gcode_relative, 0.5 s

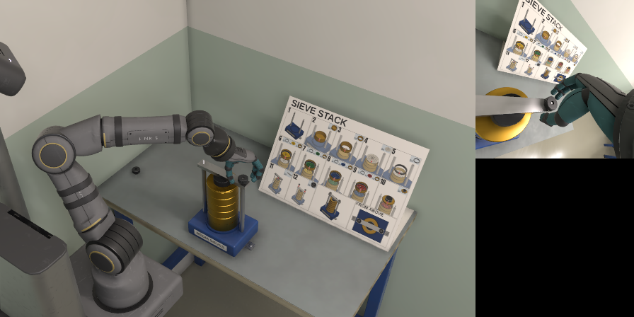R 374 -143 240, 0 0 -100, 77 -64 0, 42, tips 12 13 104, 18 67 105, 4 66 105. Base. Camera -506 -713 1207, 63 42 -65, 56 -83 1

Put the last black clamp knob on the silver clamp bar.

G91 G1 X5.9 Y1.5 Z24.2 A0.0 B0.0 C0.3 S44.1
M100 (index) -0.2 -1.6 0.1
